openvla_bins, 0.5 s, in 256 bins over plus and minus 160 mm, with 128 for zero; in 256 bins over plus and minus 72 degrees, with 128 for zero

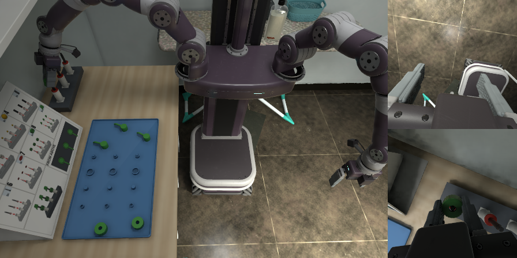R -560 -186 987, -36 73 58, -57 -66 48, 34. L 552 192 921, -1 59 81, -100 -1 0, 94. Base. Camera 1633, 1 -59 -81

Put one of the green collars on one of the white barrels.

130 130 133 128 128 128 75 128 128 128 128 128 128 255 128 128 128
